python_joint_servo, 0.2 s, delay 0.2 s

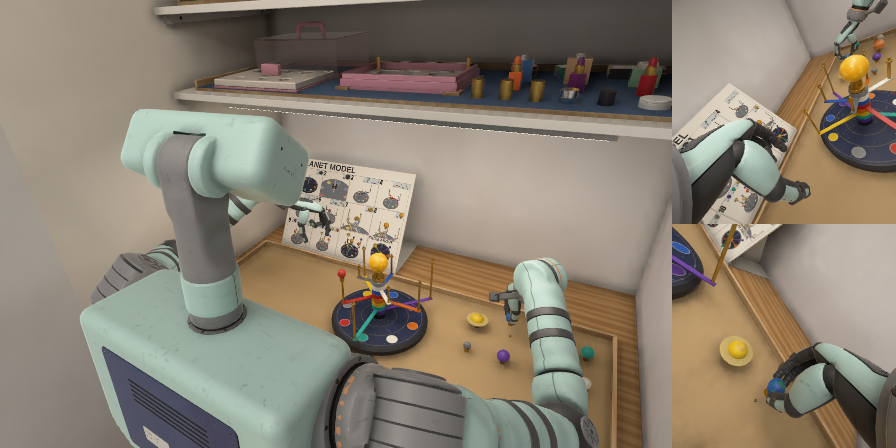R joints 44 36 -17 81 69 -86 26, 606 -250 69, 0 0 -100, 94 35 0, 16, tips 13 26 104, 20 54 105, 6 54 105. L joints 47 51 -14 98 102 -101 40, 531 235 196, -9 -15 -99, -87 50 0, 32, tips 13 -9 105, 13 -69 105, 5 -36 63. Torso joints 300. Base. Camera -220 -345 737, 72 50 -48, 54 -84 -6
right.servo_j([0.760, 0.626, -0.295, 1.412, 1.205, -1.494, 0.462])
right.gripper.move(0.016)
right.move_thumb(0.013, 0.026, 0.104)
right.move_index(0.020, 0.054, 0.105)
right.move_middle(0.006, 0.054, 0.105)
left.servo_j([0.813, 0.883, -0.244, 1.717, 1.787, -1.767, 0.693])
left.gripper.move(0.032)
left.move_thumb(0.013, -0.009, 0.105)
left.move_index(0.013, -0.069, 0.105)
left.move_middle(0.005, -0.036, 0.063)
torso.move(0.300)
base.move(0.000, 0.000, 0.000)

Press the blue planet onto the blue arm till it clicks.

right.servo_j([0.860, 0.619, -0.304, 1.519, 1.318, -1.674, 0.578])
right.gripper.move(0.001)
right.move_thumb(0.014, 0.042, 0.098)
right.move_index(0.019, 0.046, 0.102)
right.move_middle(0.005, 0.044, 0.101)
left.servo_j([0.814, 0.884, -0.244, 1.717, 1.788, -1.768, 0.694])
left.move_index(0.013, -0.070, 0.105)
